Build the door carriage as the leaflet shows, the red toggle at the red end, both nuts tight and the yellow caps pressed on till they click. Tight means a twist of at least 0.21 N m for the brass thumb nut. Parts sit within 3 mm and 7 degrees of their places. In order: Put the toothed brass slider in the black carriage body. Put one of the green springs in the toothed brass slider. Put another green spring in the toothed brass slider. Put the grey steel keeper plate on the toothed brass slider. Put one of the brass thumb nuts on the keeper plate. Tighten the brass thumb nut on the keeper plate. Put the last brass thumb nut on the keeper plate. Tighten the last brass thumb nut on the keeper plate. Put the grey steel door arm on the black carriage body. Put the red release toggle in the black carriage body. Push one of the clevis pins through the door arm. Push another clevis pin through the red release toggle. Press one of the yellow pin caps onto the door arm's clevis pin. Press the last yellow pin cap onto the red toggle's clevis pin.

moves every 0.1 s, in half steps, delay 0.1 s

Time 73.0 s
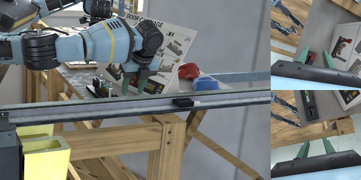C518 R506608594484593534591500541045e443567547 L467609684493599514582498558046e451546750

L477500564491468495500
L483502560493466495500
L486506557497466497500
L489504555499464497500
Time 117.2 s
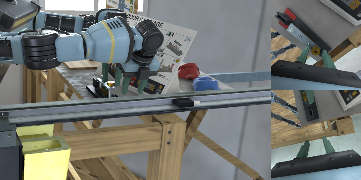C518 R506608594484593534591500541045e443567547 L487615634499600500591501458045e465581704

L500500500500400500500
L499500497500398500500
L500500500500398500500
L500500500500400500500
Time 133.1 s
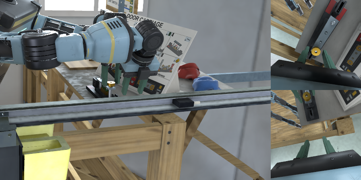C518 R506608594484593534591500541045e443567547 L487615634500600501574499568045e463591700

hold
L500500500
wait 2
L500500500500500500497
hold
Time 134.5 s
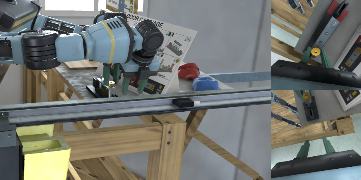C518 R506608594484593534591500541045e443567547 L487615634500600501573499569033e463591700

L500500500500500500497
hold
L500500500500500500497
L500500500500500500497
L500500500500500500497
L500500500500500500497
L500500500500500500497
L500500500500500500497
L500500500500500500497
L500500500500500500497
L500500500500504500497
L500500500500530500497
L500500500500560500497
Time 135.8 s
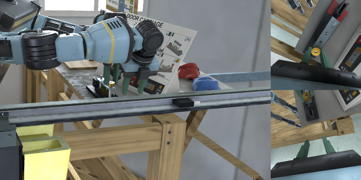C518 R506608594484593534591500541045e443567547 L487615634500600501575499566029e463591700

L500500500500574500500
L500500500500578500500
L500500500500578500500
L500500500500578500500
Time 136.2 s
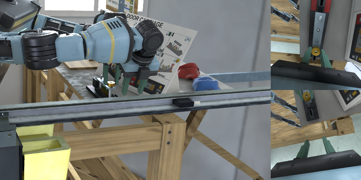C518 R506608594484593534591500541045e443567547 L487615634500600500599499517029e464589701

L500500500500580500500
L500500500500580500500
L500500500502578501500
L500500500502578501500
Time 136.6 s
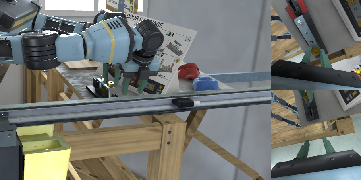C518 R506608594484593534591500541045e443567547 L487615634501600500591499460029e464587702

L500500500500578500500
L500500500499578502500
L500500500500578500497
L500500500500578500500
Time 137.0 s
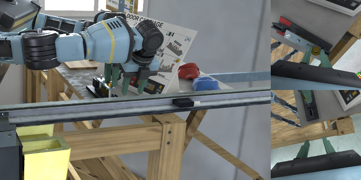C518 R506608594484593534591500541045e443567547 L487615634500600500554500416029e464586703

L500500500500580500497
L500500500500580500497
L500500500500578500497
L500500500500578500497
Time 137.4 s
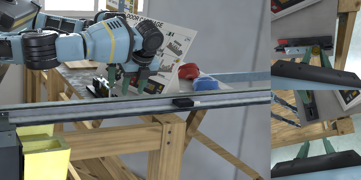C518 R506608594484593534591500541045e443567547 L487615634500600500506500400029e464585703

L500500500500578500497
L500500500500578500497
L500500500500576500497
L500500500500550500497
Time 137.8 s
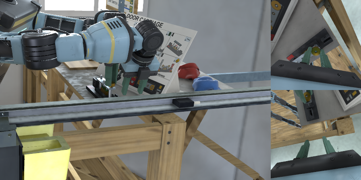C518 R506608594484593534591500541045e443567547 L488615634500600500450500413029e465583704

L500500500500520500497
L500500500500502500497
L500500500500500500497
L500500500500500500516e498516493
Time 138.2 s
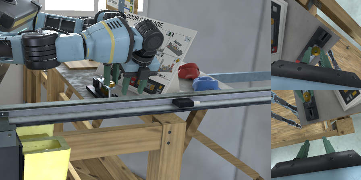C518 R506608594484593534591500541045e443567547 L488615634500600500432500427029e465583704

hold
hold
hold
hold
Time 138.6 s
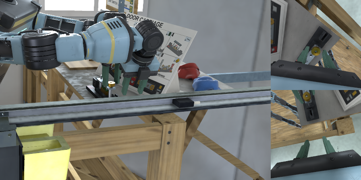C518 R506608594484593534591500541045e443567547 L488615634500600500432500427045e464585703

L500500500500500500497
L500500500500500500497
L500500500500500500497
L500500500500500500497
L500500500500500500497
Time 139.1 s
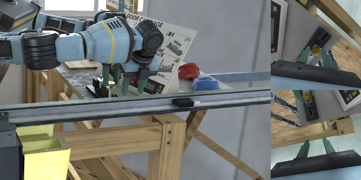C518 R506608594484593534591500541045e443567547 L488615634500600500432500427039e464585703

L500500500500500500497
L500500500500500500497
L500500500500500500497
L500500500500500500497
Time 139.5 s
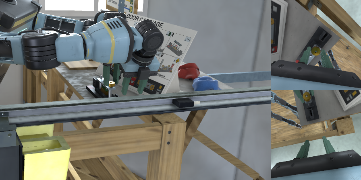C518 R506608594484593534591500541045e443567547 L488615634500600500432500427035e464585703

L500500500500500500497
L500500500500500500497
L500500500500500500497
hold
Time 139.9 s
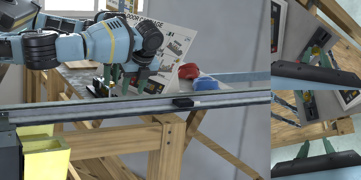C518 R506608594484593534591500541045e443567547 L488615634500600500432500427029e464585703

L500500500500500500497
L500500500500500500497
L500500500500500500497
L500500500500500500497
L500500500500500500497
L500500500500500500497
L500500500500500500497
L500500500500500500497
L500500500500500500497
L500500500500500500516
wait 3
